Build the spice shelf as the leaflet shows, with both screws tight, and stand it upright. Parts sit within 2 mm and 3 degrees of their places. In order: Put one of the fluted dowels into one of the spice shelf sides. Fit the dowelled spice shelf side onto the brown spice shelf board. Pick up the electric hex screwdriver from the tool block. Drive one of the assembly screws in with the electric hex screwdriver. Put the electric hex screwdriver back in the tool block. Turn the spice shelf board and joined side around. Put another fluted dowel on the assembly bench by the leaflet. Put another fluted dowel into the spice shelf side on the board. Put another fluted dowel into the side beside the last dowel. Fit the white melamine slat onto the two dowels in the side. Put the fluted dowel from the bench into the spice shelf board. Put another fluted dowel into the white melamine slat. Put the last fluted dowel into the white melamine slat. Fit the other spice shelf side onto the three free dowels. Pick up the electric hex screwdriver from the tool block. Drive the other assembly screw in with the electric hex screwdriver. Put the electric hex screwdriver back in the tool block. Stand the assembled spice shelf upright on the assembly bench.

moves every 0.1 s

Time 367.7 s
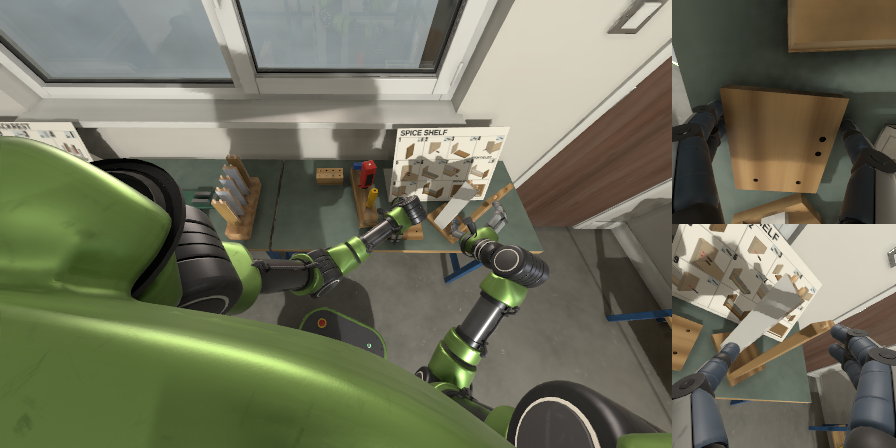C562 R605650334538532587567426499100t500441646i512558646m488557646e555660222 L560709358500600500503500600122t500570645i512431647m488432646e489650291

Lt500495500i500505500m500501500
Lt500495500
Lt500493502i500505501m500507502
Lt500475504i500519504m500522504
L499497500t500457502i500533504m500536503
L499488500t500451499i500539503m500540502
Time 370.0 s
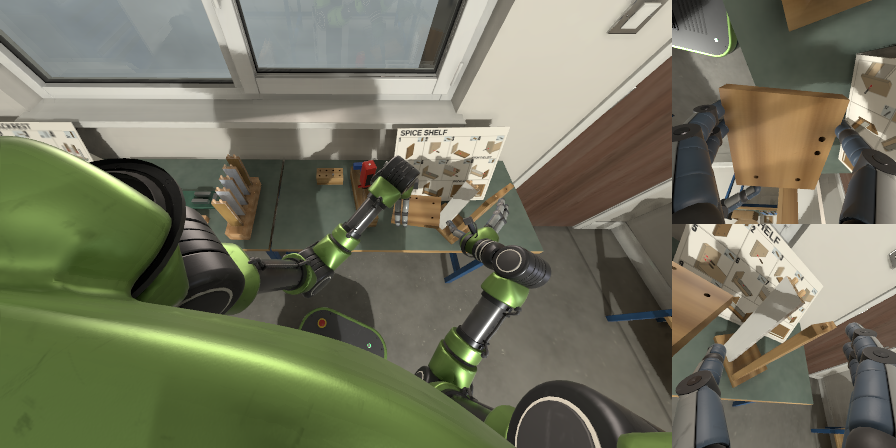C562 R604649334534532588569428500126t500425645i512574647m488574647e555660222 L560666354527595486533504594113t500564646i512434647m488434647e483652293

R477477496514482519500 L486416501486525477500
R468469495519475527500 L484416499484525476500
R462463494522469532500 L484417497482525474500
R459459493525467535500 L484417495481525472500
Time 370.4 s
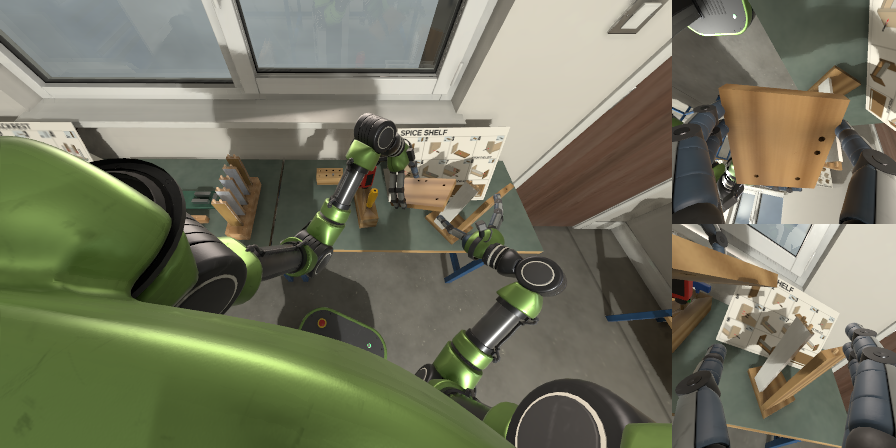C562 R594639334502519598586449508126t500425645i512574647m488574647e556660223 L557640353543581461558507581113t500564646i512434647m488434647e483648305

R458457493526466536500 L485420494480524472500
R458457493527465537500 L486425495481523473500
R457457494527465537500 L489437496483519476500
R457458494526466536500 L493452498486515481500
